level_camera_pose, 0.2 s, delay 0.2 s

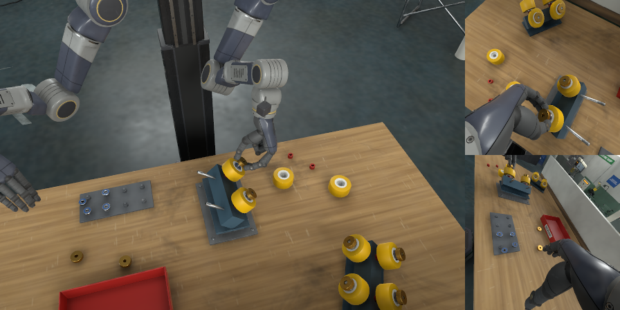R -515 717 506, 0 100 0, 86 0 -51, 96, tips 15 -12 123, 21 106 124, 4 106 125, -13 107 122, -28 104 102. L 27 737 609, -67 72 -17, -73 -60 33, 21, tips 14 -29 124, 23 -63 125, 6 -67 125, -10 -43 55, -22 -42 51. Base. Camera 870, 0 76 65, 100 0 0
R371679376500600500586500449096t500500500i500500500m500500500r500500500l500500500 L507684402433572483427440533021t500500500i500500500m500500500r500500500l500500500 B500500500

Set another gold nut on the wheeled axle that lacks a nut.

L506684402433572483427440533006t501485496i499506498m500509497
